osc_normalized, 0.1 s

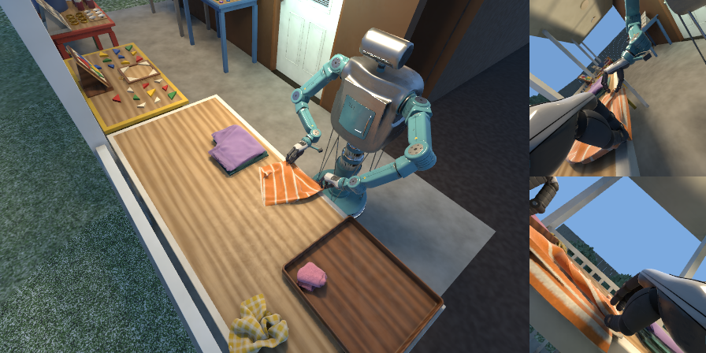R 500 -87 827, 72 8 -69, 69 6 72, 18, tips 16 30 124, 21 63 125, 5 63 125. L 469 158 833, 4 -25 -97, -16 95 -25, 0, tips 12 -42 124, 20 -41 122, 4 -53 127. Base. Camera 1286 649 1970, -40 -49 -77, -80 60 4

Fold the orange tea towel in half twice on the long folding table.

[-0.004, 0.006, 0.013, 0.000, 0.000, 0.000, 0.47, 0.000, 0.000, 0.000, 0.000, 0.000, 0.000, 0.000, 0.000, 0.000, 0.000, 0.000, 0.000, 0.000, 0.000, 0.000, 1.00, 0.000, 0.000, 0.000, 0.000, 0.000, 0.000, 0.000, 0.000, 0.000, 0.000, 0.000, 0.000]
